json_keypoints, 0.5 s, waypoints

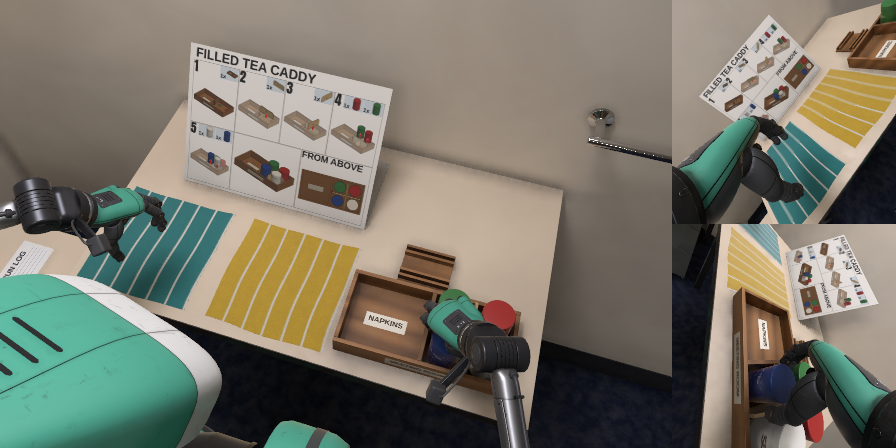R 431 -335 83, 21 -16 -97, 61 79 0, 66, tips 15 6 125, 24 87 126, 7 87 125, -10 40 65, -21 39 59. L 410 220 183, 1 0 -100, -93 38 0, 70, tips 15 -4 125, 24 -89 125, 6 -89 126, -10 -41 66, -22 -39 60. Base. Camera -45 -283 1072, 54 17 -82, 30 -95 0
{"right": {"points": [406.8, -316.1, 198.5, 405.0, -368.8, 82.4, 458.0, -300.9, 82.7], "thumb": [15.5, 5.8, 124.5], "index": [23.7, 87.0, 125.6], "middle": [6.6, 87.0, 125.3], "ring": [-10.0, 40.4, 65.3], "little": [-21.3, 39.2, 59.4]}, "left": {"points": [409.5, 219.8, 302.9, 368.6, 236.8, 182.7, 451.8, 203.1, 183.1], "thumb": [15.2, -4.2, 124.6], "index": [24.0, -88.8, 125.4], "middle": [6.1, -89.0, 125.5], "ring": [-10.2, -40.6, 65.9], "little": [-21.5, -39.2, 59.9]}, "base": [0.0, 0.0, 0.000]}

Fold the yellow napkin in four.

{"right": {"points": [406.6, -314.9, 240.3, 404.8, -367.6, 124.2, 457.6, -299.7, 124.4], "thumb": [15.6, 6.0, 124.5], "index": [23.7, 87.2, 125.6], "middle": [6.5, 86.9, 125.4], "ring": [-10.0, 40.4, 66.3], "little": [-20.8, 39.2, 58.9]}, "left": {"points": [409.6, 219.9, 303.0, 368.7, 236.9, 182.8, 451.7, 203.2, 183.2], "thumb": [15.2, -3.8, 124.7], "index": [23.9, -88.5, 125.3], "middle": [6.0, -89.2, 125.5], "ring": [-10.2, -40.6, 65.3], "little": [-21.3, -39.3, 60.0]}, "base": [-0.1, 0.0, 0.000]}
